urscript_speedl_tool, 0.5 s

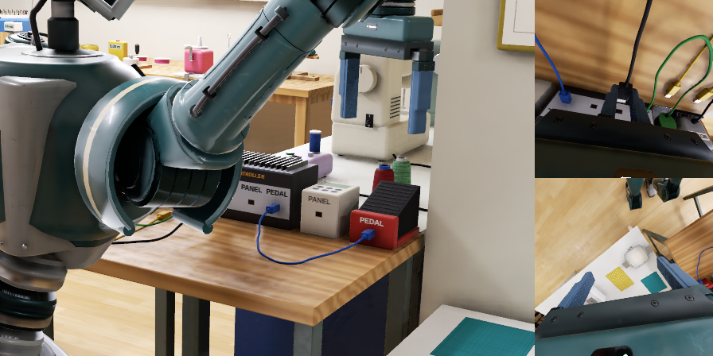R 144 168 1066, 0 100 0, -58 0 81, 110. L -102 442 1679, 16 94 30, -88 0 47, 21. Base. Camera 501, 1 23 97, 100 -3 0

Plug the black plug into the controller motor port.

speedl(in_tool([0.000, 0.000, 0.000, 0.00, 0.00, 0.00]), a=5) # right
rq_move(0) # right
speedl(in_tool([-0.059, -0.008, 0.029, 0.02, 0.00, 0.05]), a=5) # left
rq_move(255) # left
set_base([0.000, 0.000, 0.000])
